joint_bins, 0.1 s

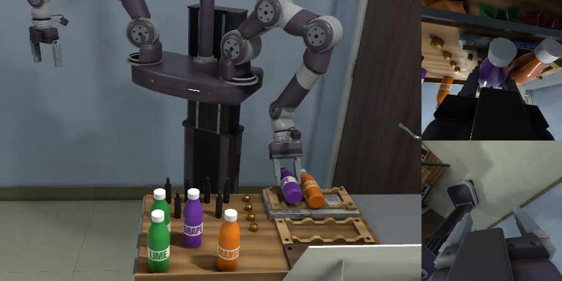R joints 65 21 3 115 0 41 -65, 213 -512 317, 0 0 -100, 0 -100 0, 94. L joints 81 41 52 115 -29 -58 150, 189 430 83, 46 35 -81, -51 86 7, 51. Torso joints 880. Base. Camera 1273 692 752, -80 -40 -44, -46 89 4

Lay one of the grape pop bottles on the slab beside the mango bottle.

128 128 128 128 128 128 128 255 128 131 129 125 128 127 128 112 128 128 128 128
